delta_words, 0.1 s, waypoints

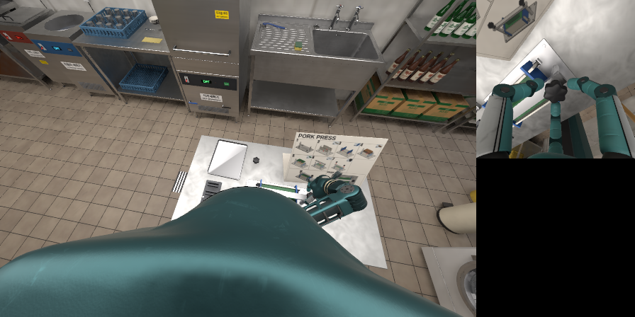R 337 721 199, -1 100 -1, 16 0 -99, 45, tips 0 -31 152, 27 16 152, -26 15 152. Base. Camera 865, 0 88 48, 100 0 0

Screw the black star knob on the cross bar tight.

R right 0 cw 1 close 5t500504500i497499500m503499500 B500500500
